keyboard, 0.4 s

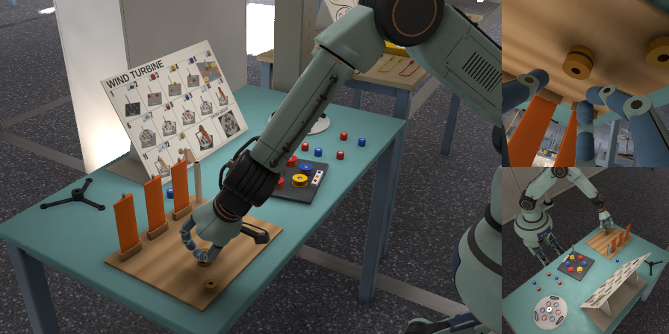R -109 650 803, -44 84 33, -61 0 -80, 29, tips 0 -49 146, 9 5 146, -8 5 146. Base. Camera 713, 0 50 86, 100 0 0

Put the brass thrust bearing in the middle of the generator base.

> d1 f1 q2
